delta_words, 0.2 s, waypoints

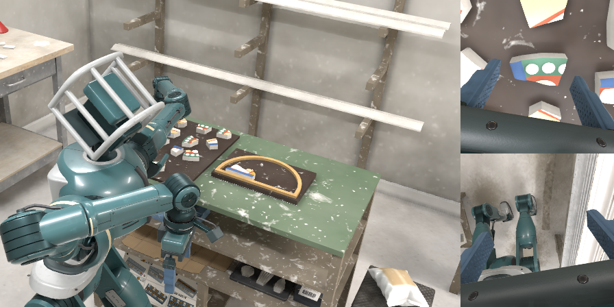R -48 828 909, 0 100 0, -21 0 -98, 110. L -205 1075 2031, 0 100 0, 72 0 -69, 82. Base. Camera 1965, 4 50 87, 100 -8 0

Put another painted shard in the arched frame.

R right 0 L left 1 down 16 tipaway 0
